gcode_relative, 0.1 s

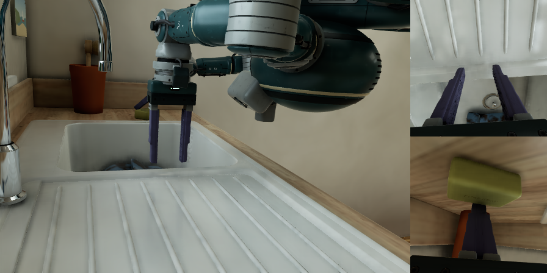R 594 -133 203, 72 20 -67, -27 96 0, 0. L 187 321 208, 0 0 -100, 70 71 0, 45. Camera -131 847 395, 41 -88 -23, -90 -44 7

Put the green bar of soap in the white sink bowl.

T1 G91 G1 X-12.1 Y-6.1 Z-0.6 A-0.9 B2.6 C0.8 S0.0
